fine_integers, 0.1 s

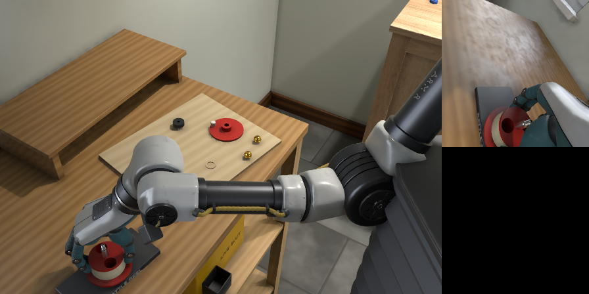R 566 -176 861, 0 0 -100, 100 5 0, 50, tips 16 12 124, 24 78 125, 6 78 125, -10 43 56, -22 42 51. Camera 433 301 1548, -9 -73 -68, -99 12 1
56602,-17581,86059,-21699,-22706,-62,5050,1554,1247,12446,2392,7765,12534,594,7828,12516,-1010,4286,5575,-2186,4170,5096

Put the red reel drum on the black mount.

56577,-17553,86079,-21693,-22704,-50,5211,1559,1013,12450,2398,7988,12543,588,8052,12538,-1061,4245,5606,-2147,4169,5101
